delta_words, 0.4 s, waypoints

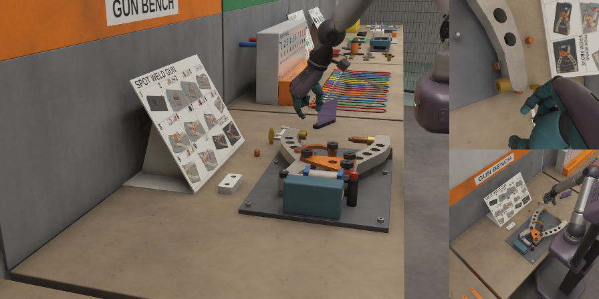R 246 380 1463, 27 88 39, -90 37 -23, 20, tips 15 22 124, 15 71 125, 6 43 74, -10 40 66, -21 39 59. Base. Camera 487, 0 32 95, 100 1 0

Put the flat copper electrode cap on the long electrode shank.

R left 102 up 1 near 60 tipaway 17 cw 17 tipleft 13t500500500i500500500m500500500r500500500l500500500 B500500500
